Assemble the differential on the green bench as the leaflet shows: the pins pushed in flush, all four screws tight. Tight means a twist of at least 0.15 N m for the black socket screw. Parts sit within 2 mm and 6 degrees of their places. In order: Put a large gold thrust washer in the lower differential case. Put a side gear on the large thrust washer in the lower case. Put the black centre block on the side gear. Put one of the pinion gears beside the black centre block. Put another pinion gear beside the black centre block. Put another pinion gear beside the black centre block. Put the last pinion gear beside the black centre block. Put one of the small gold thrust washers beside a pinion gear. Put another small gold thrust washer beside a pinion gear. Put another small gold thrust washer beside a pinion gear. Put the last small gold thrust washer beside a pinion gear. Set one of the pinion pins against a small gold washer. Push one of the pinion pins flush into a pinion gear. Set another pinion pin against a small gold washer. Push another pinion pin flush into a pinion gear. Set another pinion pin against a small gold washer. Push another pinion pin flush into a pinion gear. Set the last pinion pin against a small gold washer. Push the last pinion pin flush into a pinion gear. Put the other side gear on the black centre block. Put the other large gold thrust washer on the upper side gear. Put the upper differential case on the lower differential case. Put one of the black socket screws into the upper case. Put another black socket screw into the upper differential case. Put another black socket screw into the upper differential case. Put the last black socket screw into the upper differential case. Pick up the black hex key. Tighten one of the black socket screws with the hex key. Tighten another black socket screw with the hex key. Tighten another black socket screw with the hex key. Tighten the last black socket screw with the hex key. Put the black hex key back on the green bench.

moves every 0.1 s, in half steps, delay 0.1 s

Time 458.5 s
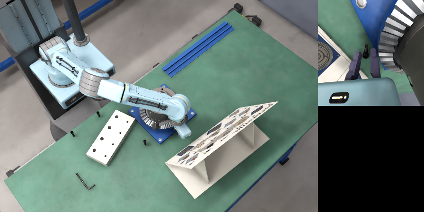C560 R502856421499600500448499586023e425782435

hold
R502496498500500498496
R504492496500500498493
R504490494
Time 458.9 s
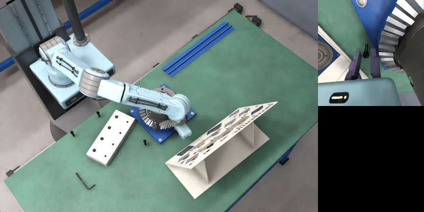C560 R502855420500600500448500586017e425782435

R504494496
R502496498
hold
hold
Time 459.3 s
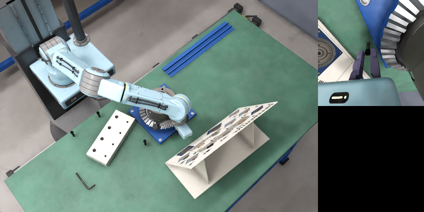C560 R503854420500600500448499586016e426782435

R500500500498500500496
hold
R500500500
hold
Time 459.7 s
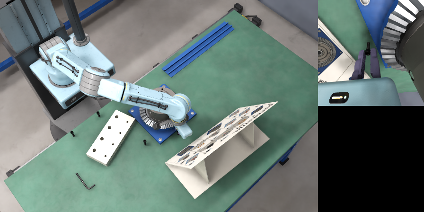C560 R503854420500600500448500586013e425781436

R500500500500500500493
R500500500500500500493
R500500500500500500494
hold
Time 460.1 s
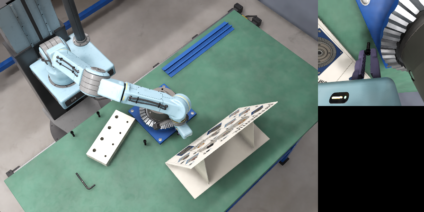C560 R503854420500600500448500586012e426781436

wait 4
R500494500
R500484500
R500474502
R500468502
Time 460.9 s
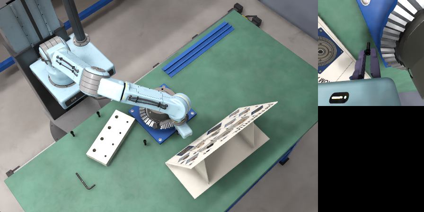C560 R503852420500600500448500586012e425780436

R500458502
R502450500
R504444502500504500500
R506442506500508500500
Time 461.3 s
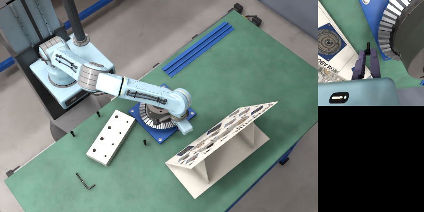C560 R503842420500600500449500586012e425775439

R503440514500516500500
R502442524500524500500e497476518
R502444528500528500500
R502448530502528500500
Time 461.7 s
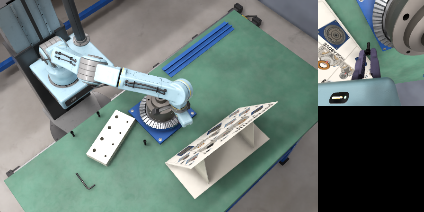C560 R504830423500600499459501591012e425771443

R499456536500528500500
R493468544500530500500
R488482551500530500500
R488490553500528500500
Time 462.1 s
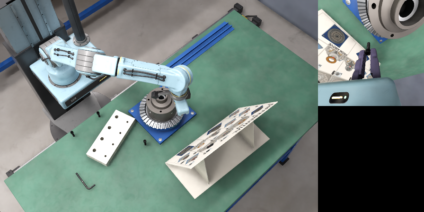C560 R503821432500600500481500598012e423764448

R489496549500524500500
R491498541502520500500
R492500532502516500500
R494504526500514500500
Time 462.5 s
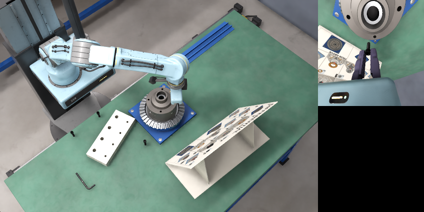C560 R501819443501600500501500600012e420757452

R497510516
R499518508
R500518502
R500514500
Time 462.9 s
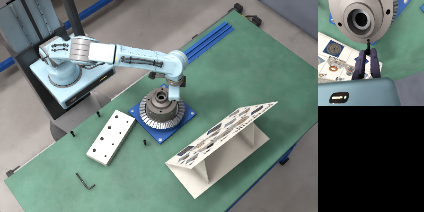C560 R500822446500600500506500600012e420757452

R500508498
hold
R500500500500502500500
hold
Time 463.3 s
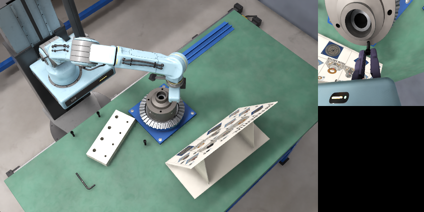C560 R500824446500600500506500600012e420757452

hold
hold
R502502500
hold
R500504498
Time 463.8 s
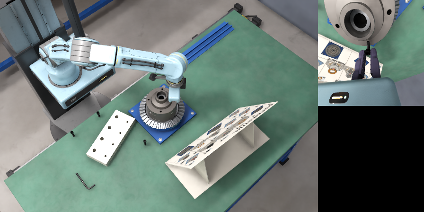C560 R500824446500600500507500600012e420758452

R498504498
R500504500
R500504500
R500504500
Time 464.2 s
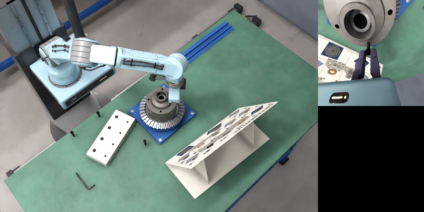C560 R500825446500600500507500600012e420758452

hold
R500504500
R500506500
R500506498
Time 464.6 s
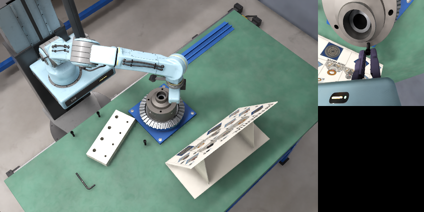C560 R500826446500600500507500600012e420758451

R500504500
R500506500e501508492
R500510500
R500512498
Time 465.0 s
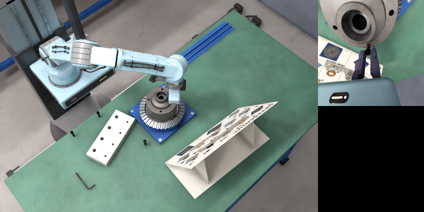C560 R500827446500600500506500600012e420759451

R500508500
R500508500
R500510500
R498510502
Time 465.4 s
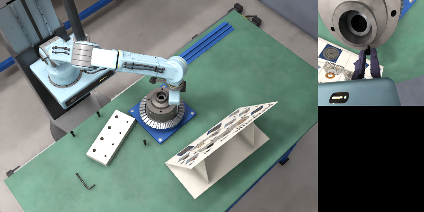C560 R500830445500600500507500600012e421760450

R498508502
R498504500
R500504498
R500506498
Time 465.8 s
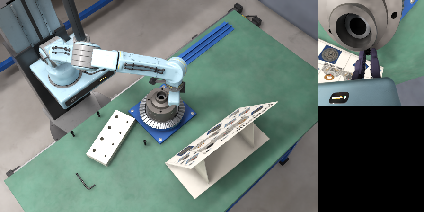C560 R500831446500600500507500600012e421760449

R500506500
R500504500
R500504498
R500506498
R500500500
hold
